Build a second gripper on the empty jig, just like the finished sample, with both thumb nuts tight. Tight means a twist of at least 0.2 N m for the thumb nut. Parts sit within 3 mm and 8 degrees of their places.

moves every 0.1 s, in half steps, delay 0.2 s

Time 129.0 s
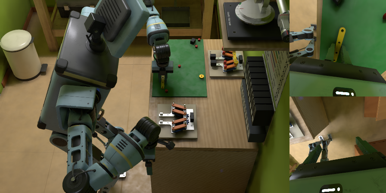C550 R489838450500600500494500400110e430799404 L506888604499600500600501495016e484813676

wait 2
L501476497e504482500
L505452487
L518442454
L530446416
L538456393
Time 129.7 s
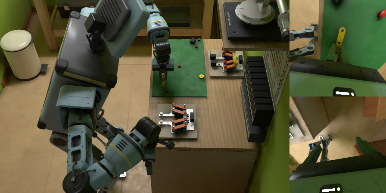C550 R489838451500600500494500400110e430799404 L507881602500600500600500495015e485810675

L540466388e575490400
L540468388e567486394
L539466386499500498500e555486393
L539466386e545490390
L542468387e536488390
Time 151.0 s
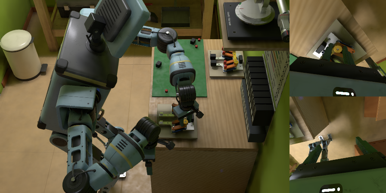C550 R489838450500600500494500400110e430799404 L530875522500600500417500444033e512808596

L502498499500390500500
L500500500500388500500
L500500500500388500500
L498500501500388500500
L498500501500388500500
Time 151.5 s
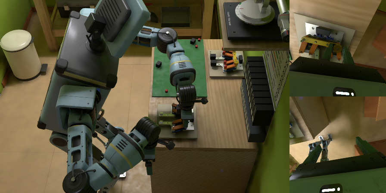C550 R489838450500600500494500400110e430799404 L530874522500600500496501400033e512808596

L500500500500390500500
L500500500500390500500
L500500500499388498500
L500500500499388498500
L500502500500388500500
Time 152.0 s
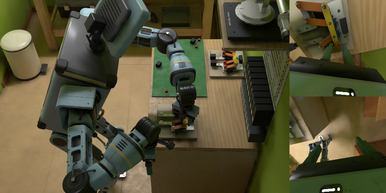C550 R489838450500600500494500400110e430799404 L530874522500600500590500456033e512809596

L500502500500390500500
L500500500500390500500e500498500
L500500500500388500500
L500500500500388500500
L500500500500390500500
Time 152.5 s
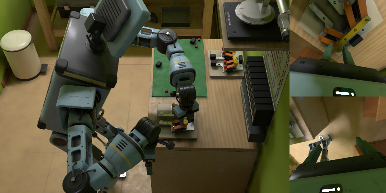C550 R489838450500600500494500400110e430799404 L530874522500600500583500556033e512810596

L500500500500390500500
L500500500500388500500
L500500500500388500500
L500500500500388500500
L500502500500388500500
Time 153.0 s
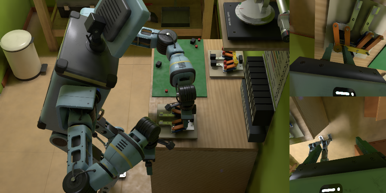C550 R489838450500600500494500400110e430799404 L530875522500600500504500600033e512811597

L500500500500390500500
L500500500500390500500
L500500500500388500500
L500500500500396500468e499500498
L500500500500436500500
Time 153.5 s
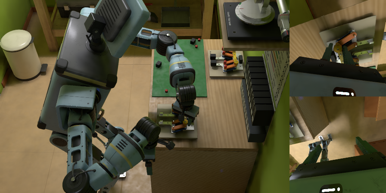C550 R489838450500600500494500400110e430799404 L530874522500600500415500553033e511813597

L500500500500476500500
hold
hold
hold
L500500500500548500500
L500500500500594500500
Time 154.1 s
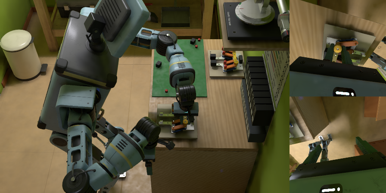C550 R489838450500600500494500400110e429798404 L530875522500600500400500505024e511813597

L500502500500610500500
L500502500500610500500
L500502500500612500500
L500502500500612500500
L500504500500612500500
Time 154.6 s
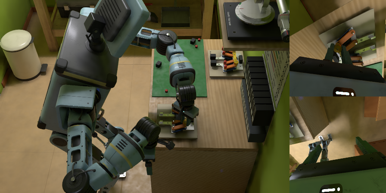C550 R489838450500600500494500400110e429798404 L530875522500600500431500573024e511812597

L500504500500612500500
L500504500500610500500
L500502500500610500500
L500502500500612500500
L500502500500612500500
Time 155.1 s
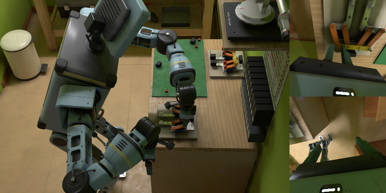C550 R489838450500600500494500400110e429798404 L530875522500600500529500596024e511811597

L500502500500612500500
L500502500500612500500
L500502500500612500500
L500502500500612500500
L500502500500612500500
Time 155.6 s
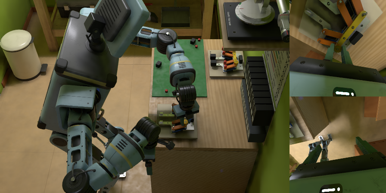C550 R489838450500600500494500400110e429798404 L530875522500600500597500523024e512810596

L500502500500610500500
L500502500500610500500
L500502500500612500500
L500502500500612500500
L500502500500612500500
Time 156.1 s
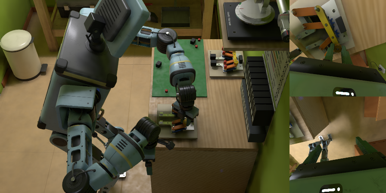C550 R489838450500600500494500400110e429798404 L530875522500600500569500427024e512809596

L500502500500612500500
L500502500500612500500
L500502500500612500500
L500502500500610500500
L500502500500610500500
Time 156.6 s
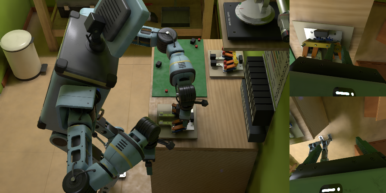C550 R489838450500600500494500400110e429798404 L530875522500600500471500404024e512808596

L500502500500604500515
L500502500500566500509
hold
hold
L500498500500500500500
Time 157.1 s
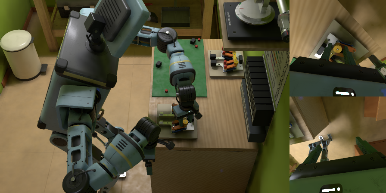C550 R489838450500600500494500400110e429798404 L530875522500600500407500464034e512808596

hold
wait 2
L500500500500454500500
L500500500500406500500
L500500500500390500500
L500500500500390500500
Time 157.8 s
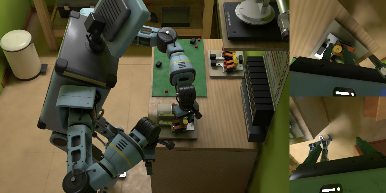C550 R489838450500600500494500400110e429798404 L530875522500600500412500453033e512808596

L500500500500388500500
L500500500500388500500e502496499
L500500500500388500500
L500500500500388500500
L500498500498390501500
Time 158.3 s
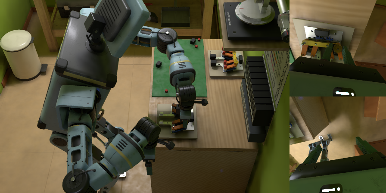C550 R489838450500600500494500400110e430799404 L530875522500600500486500401033e512808596

L500500500500390500500
L500500500500388500500
L500500500500388500500
L500500500500390500500
L500500500500390500500
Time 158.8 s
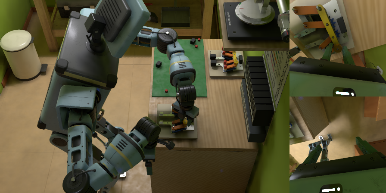C550 R489838450500600500494500400110e430799404 L530875522500600500585500447033e512809596

L500500500500388500500
L500500500500388500500
L500500500500388500500
L500500500500390500500
L500500500500390500500
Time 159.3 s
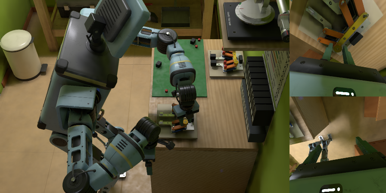C550 R489838450500600500494500400110e430799404 L530875522500600500588500547033e512810597

L500500500500388500500
L500500500500388500500
L500500500502388499500e499498498
L501502502502390499500
L500500500500390500500
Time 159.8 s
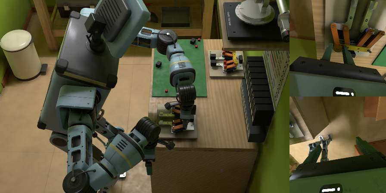C550 R489838450500600500494500400110e430799404 L530875522500600499504501600033e512812597

L500500500500388500500
L500500500500388500500
L500502500500390500500
L500500500500396500468
L500500500500434500500
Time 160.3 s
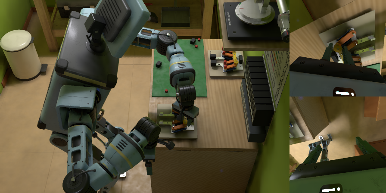C550 R489838450500600500494500400110e430799404 L530875522500600500415500553033e511812597

hold
hold
hold
hold
L500502500500546500500
L500502500500592500500
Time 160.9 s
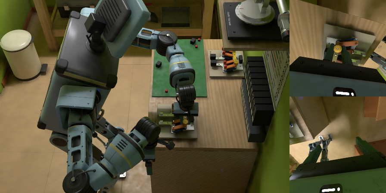C550 R489838450500600500494500400110e430799404 L530875522500600500400500506025e511813597

L500502500500610500500
L500502500501612502500
L500504500501612502500
L500504500500610500500
L500504500500610500500
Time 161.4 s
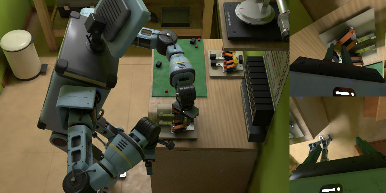C550 R489838450500600500494500400110e430799404 L530875522500600500425500566025e511812597

L500504500500612500500
L500504500500612500500
L500504500500612500500
L500504500500612500500
L500504500500610500500
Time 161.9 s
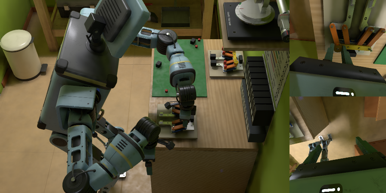C550 R489838450500600500494500400110e430799404 L530875522500600500529500596024e512811597

L500504500500610500500
L501504502500612500500
L501504502500612500500
L501504502500612500500
L501504502500612500500
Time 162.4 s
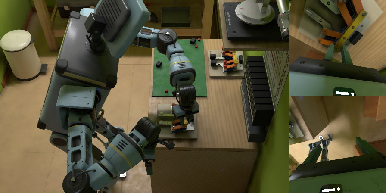C550 R489838450500600500494500400110e430799404 L530875522500600500594500533024e512810596

L501504502500610500500
L500504500500610500500
L500504500500612500500
L500504500500612500500
L500504500500610500500
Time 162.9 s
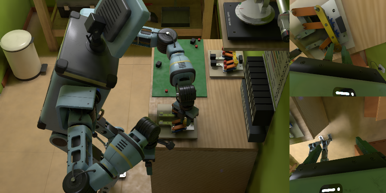C550 R489838450500600500494500400110e430799404 L530875522500600500569500427024e512809596

L500504500500610500500
L500504500500612500500
L500502500500612500500
L500502500500612500500
L500502500500612500500
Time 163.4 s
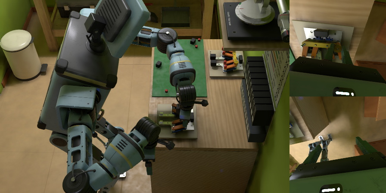C550 R489838450500600500494500400110e430799404 L530875522500600500471500404024e512809596

L500502500500604500514
L500502500500564500508
L500502500500524500500
hold
hold
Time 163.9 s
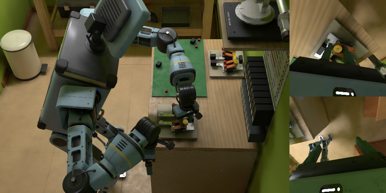C550 R489838450500600500494500400110e430799404 L530875522500600500407500463036e512808596

hold
L500500500500452500500e500492500
L500500500500406500500
L500498500500390500500
L500500500500388500500
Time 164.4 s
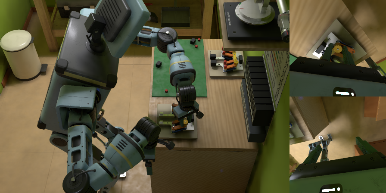C550 R489838450500600500494500400110e430799404 L530875522500600500412500452032e512808596

L500500500500388500500
L500500500500388500500
L500500500500388500500
L500500500500388500500
L500500500500388500500
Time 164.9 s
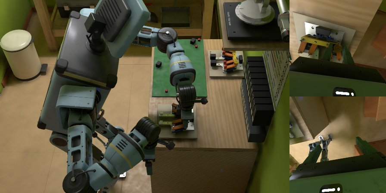C550 R489838450500600500494500400110e430799404 L530875522500600500508500400032e512808596

L500500500500388500500
L500500500500388500500
L500500500500388500500
L500500500500388500500
L500500500500388500500
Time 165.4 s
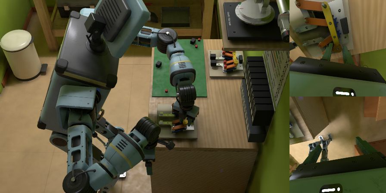C550 R489838450500600500494500400110e430799404 L530875522500600500591500457032e512809596

L500498500500388500500
L500500500502390499500
L500500500502390499500
L500500500500388500500
L500500500500388500500
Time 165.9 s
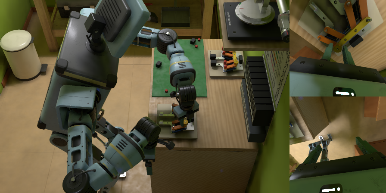C550 R489838450500600500494500400110e430799404 L530875522500600500582500557032e512810596

L500502500500388500500
L500500500500388500500
L500500500500388500500e500498500
L500500500500388500500
L500500500500388500500
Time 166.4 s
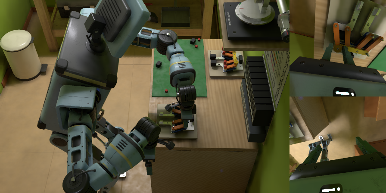C550 R489838450500600500494500400110e430799404 L530875522500600500491500600032e512811597

L500500500500388500500
L500500500500396500468
L500500500500436500500
L500500500500478500500
hold
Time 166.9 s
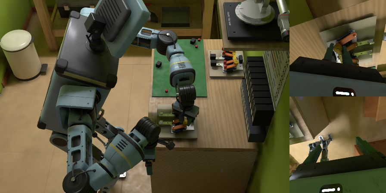C550 R489838450500600500494500400110e430799404 L530875522500600499412500547025e511812597

hold
hold
L500500500500546500500
L500502500500592500500
L500502500502608499500
L500502500502608499500
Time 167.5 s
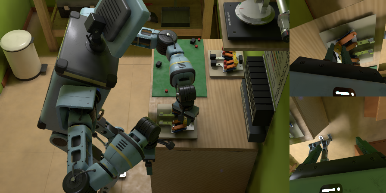C550 R489838450500600500494500400110e430799404 L530875522500600499417500555023e511812597

L500502500500610500500
L500502500500610500500
L500502500500610500500
L500502500500610500500
L500502500500610500500
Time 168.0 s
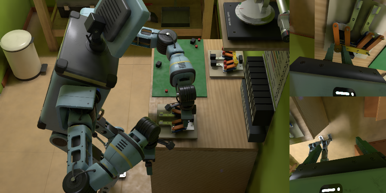C550 R489838450500600500494500400110e430799404 L530875522500600500514500599023e512811597

L500502500500610500500
L500502500500610500500
L500502500500610500500
L500502500500610500500
L500502500500610500500
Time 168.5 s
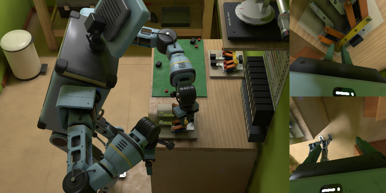C550 R489838450500600500494500400110e430799404 L530875522500600500588500548023e512810596

L500502500500612500500
L500502500500612500500
L500502500500610500500
L500502500500604500500
L502502499500566500500
